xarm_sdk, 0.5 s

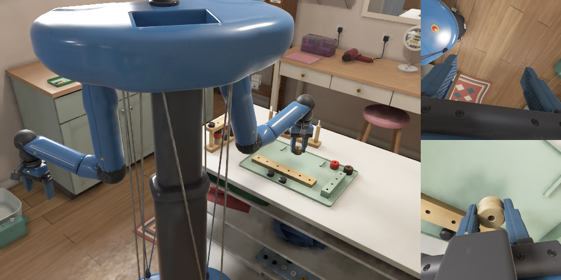R 238 -593 882, 0 0 -100, -24 -97 0, 38. L 219 472 864, 0 0 -100, 64 77 0, 94. Base. Camera -1007 152 1768, 82 -23 -52, -26 -97 2
right.set_servo_cartesian([238.3, -593.0, 881.9, 180.0, -0.1, -13.9])
right.set_gripper_position(344)
left.set_servo_cartesian([219.4, 471.6, 863.9, 180.0, 0.1, 139.9])
left.set_gripper_position(850)
base.move(0.0, 0.0, 0.0)

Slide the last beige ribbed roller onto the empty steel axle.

right.set_servo_cartesian([281.9, -623.2, 899.2, 180.2, 0.1, 6.6])
right.set_gripper_position(9)
left.set_servo_cartesian([219.5, 471.8, 863.8, 180.0, 0.2, 139.9])
base.move(-0.1, 0.1, 0.0)
